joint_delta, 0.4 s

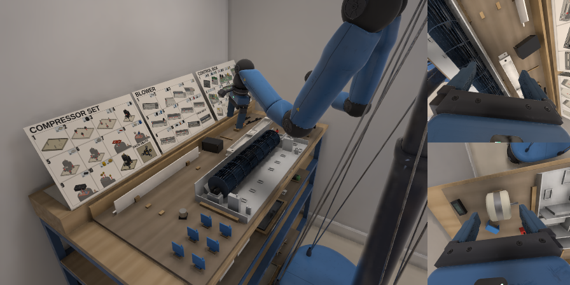R joints 40 -3 106 0 -103 -40, 338 -434 107, 0 0 -100, 0 100 0, 86. L joints -26 19 99 -5 -109 -103, 525 17 225, 18 0 -98, 79 -60 14, 94. Torso joints 814. Base. Camera -1 940 666, 50 -73 -46, -83 -56 -2

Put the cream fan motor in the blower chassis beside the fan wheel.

R499497485500518501500 L518600390529482322497 B500500500
